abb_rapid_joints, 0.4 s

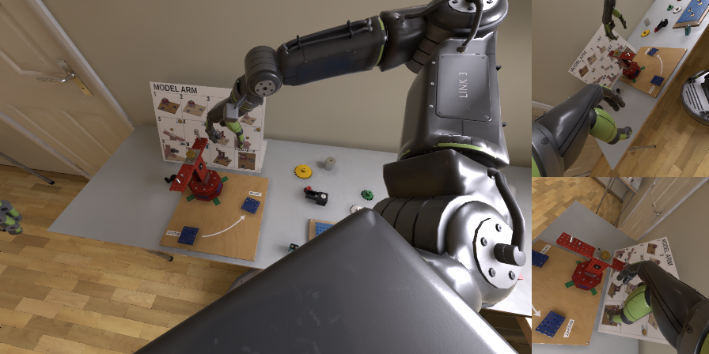R joints 120 49 -118 118 85 -44 34, 461 -126 1034, 0 0 -100, 78 62 0, 62, tips 15 8 125, 24 85 125, 6 86 125, -10 40 66, -21 39 60. L joints 84 83 -67 109 118 -78 -38, 388 327 1083, 0 0 -100, -42 91 0, 40, tips 15 -19 125, 23 -74 125, 6 -75 126, -10 -40 66, -21 -39 60. Torso joints 431. Base. Head -30 55. Camera 85 -35 1389, 49 -28 -82, -50 -87 0
T_ROB_R: MoveAbsJ [119.6,49.4,-118.3,117.8,84.5,-44.1,33.9], vmax, fine, tool0;
T_ROB_R: g_MoveTo 62.0;
T_ROB_R: Set_thumb [15.1,8.2,124.7];
T_ROB_R: Set_index [24.1,84.9,125.4];
T_ROB_R: Set_middle [6.0,85.6,125.0];
T_ROB_R: Set_ring [-9.9,40.1,65.8];
T_ROB_R: Set_little [-21.0,38.9,59.6];
T_ROB_L: MoveAbsJ [84.2,83.4,-66.5,108.7,118.0,-77.6,-38.3], vmax, fine, tool0;
T_ROB_L: g_MoveTo 40.4;
T_ROB_L: Set_thumb [14.8,-19.1,124.8];
T_ROB_L: Set_index [23.4,-74.3,125.4];
T_ROB_L: Set_middle [6.0,-74.6,125.5];
T_ROB_L: Set_ring [-9.8,-40.2,66.2];
T_ROB_L: Set_little [-21.4,-38.9,59.6];
Set_torso [431.1];
Set_base [0.0,0.0,0.0];
Set_head [-29.8,55.1];

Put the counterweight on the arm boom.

T_ROB_R: MoveAbsJ [119.2,71.2,-122.3,122.6,86.4,-45.4,14.9], vmax, fine, tool0;
T_ROB_R: g_MoveTo 62.4;
T_ROB_R: Set_thumb [15.5,7.8,124.7];
T_ROB_R: Set_index [24.1,85.1,125.4];
T_ROB_R: Set_ring [-9.9,40.3,65.7];
T_ROB_R: Set_little [-20.7,38.7,59.6];
T_ROB_L: MoveAbsJ [84.2,83.4,-66.5,108.6,118.0,-77.7,-38.4], vmax, fine, tool0;
T_ROB_L: g_MoveTo 40.3;
T_ROB_L: Set_thumb [15.1,-18.5,124.9];
T_ROB_L: Set_index [22.7,-75.0,125.3];
T_ROB_L: Set_ring [-9.9,-40.3,65.5];
T_ROB_L: Set_little [-20.8,-38.9,59.8];
Set_base [0.1,0.0,0.0];
